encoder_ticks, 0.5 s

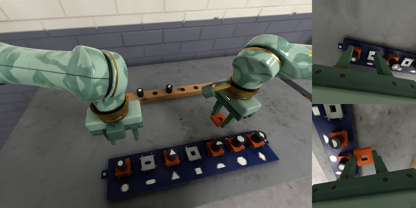R joints 114 53 -102 126 -116 102 -70, 411 -209 99, 1 0 -100, 94 35 1, 39. L joints 106 31 -88 133 132 -109 -31, 334 87 115, 0 -1 -100, 20 -98 1, 52. Torso joints 270. Base. Head 0 49. Camera 172 0 442, 66 0 -75, 0 -100 0
3343,2648,891,3481,725,3206,1253,39,3252,2400,1051,3559,3551,804,1693,52,270,0,0,2048,2049,2603

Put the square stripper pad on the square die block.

3292,2515,963,3611,711,3216,1605,29,3160,2621,1083,3489,3509,749,1429,52,270,0,0,2048,2051,2603
